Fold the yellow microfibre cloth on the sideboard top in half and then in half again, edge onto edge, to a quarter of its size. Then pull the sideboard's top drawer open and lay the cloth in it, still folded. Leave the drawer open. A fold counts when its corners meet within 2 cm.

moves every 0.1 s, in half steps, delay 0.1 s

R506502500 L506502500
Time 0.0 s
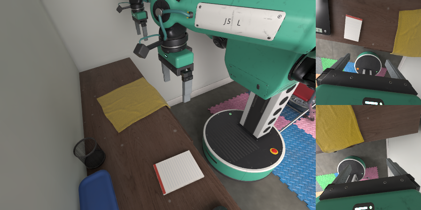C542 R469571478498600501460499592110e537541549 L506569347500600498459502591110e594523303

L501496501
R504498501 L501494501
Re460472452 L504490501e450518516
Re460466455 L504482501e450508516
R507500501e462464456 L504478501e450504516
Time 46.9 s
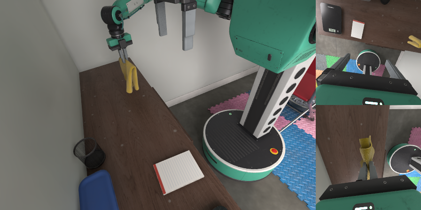C542 R446586439500600500583500555008e508518520 L505531347500600498459502591110e595486302

hold
hold
hold
hold
hold
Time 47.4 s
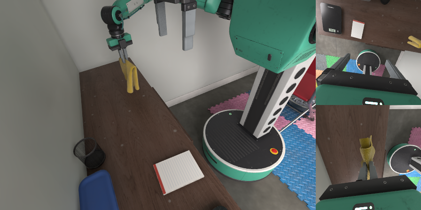C542 R446586439500600500583500555008e508518520 L505531347500600498459502591110e595486302

hold
hold
hold
hold
R518504492497490500500
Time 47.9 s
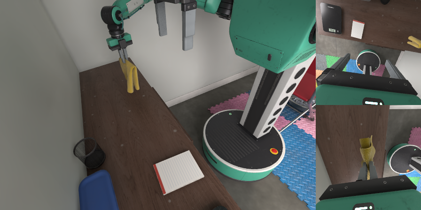C542 R446586439500600500583500555008e508518520 L505531347500600498459502591110e595486302

R519504485490482502500
R518504481486476503500
R518504478483474503500
R517504475479472505500
R515502475479470505500
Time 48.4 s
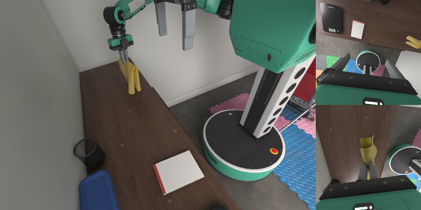C542 R447586436498600492577506564008e508521523 L506531347500600498459502591110e595486302

R515502478480470506500
R515502478480472506500
R515502478479472505500
R515502478479472505500
R513500477479472505500
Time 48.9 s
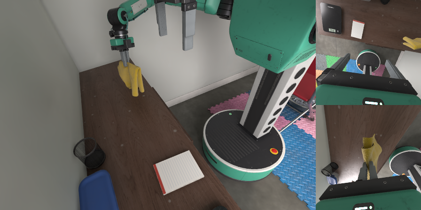C542 R449587430498596470556526579008e510526528 L506531347500600498459502591110e595486302

R513500477480472506500
R515500478480472506500
R515500478479474505500
R515500478479474505500
R515500478478472507500
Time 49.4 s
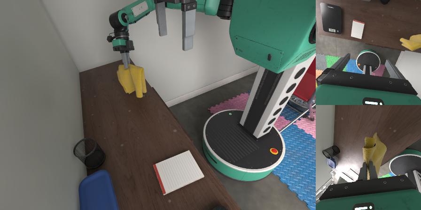C542 R450587424502588453535544583007e510533531 L506532347500600498459502591110e595486302

R518500478479472508500
R518500478480472506500
R518498478480472506500e464534436
R519500477479470505500e462536432
R520500478479472505500
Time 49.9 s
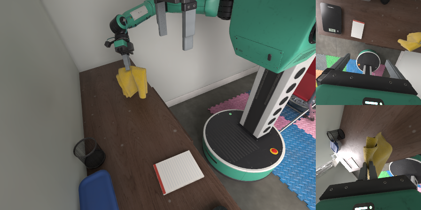C542 R453588418511578438512561579007e510539532 L506531347500600498459502591110e595486302

R522500477479472505500
R523498478479470508500
R525498476479470508500
R526498478478470507500
R526500478479470505500
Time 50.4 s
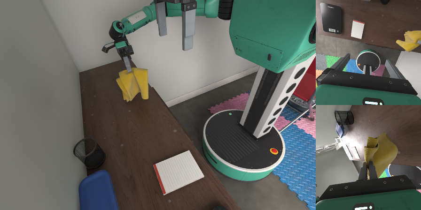C542 R455587414522567429492574567007e509546530 L505532347500600498459502591110e595486302

R526498481483474506500
R528498482487480505500
hold
hold
R520496494499494501500
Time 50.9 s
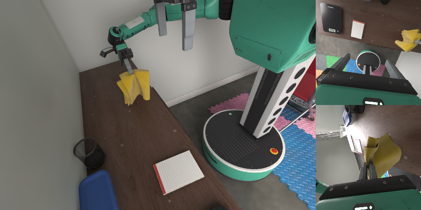C542 R457588410533557425478582553007e507551527 L505532347500600498459502591110e595486302

hold
hold
hold
hold
R522496493
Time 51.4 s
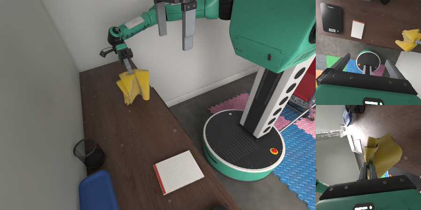C542 R457588410533557425477582552007e507551527 L505531347500600498459502591110e595486302

R524496492
hold
hold
R520498494
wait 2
R510500490501504501500
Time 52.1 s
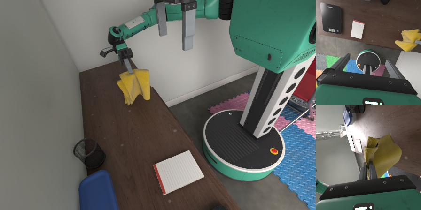C542 R457587410533557425477582552007e507551527 L505531347500600498459502591110e595486302

R497500483500514500500
R485502478499522501500e471510435
R481506480499526501500
R483516495499524501500
R488528516499516501500
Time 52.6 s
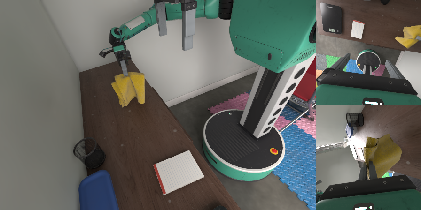C542 R450589407518557420488582556007e507550527 L505531347500600498459502591110e595485302

R494534538501506501500
R499534554504502501500
R501532561504500501500
R502536559506498500500
R502540557506498500500
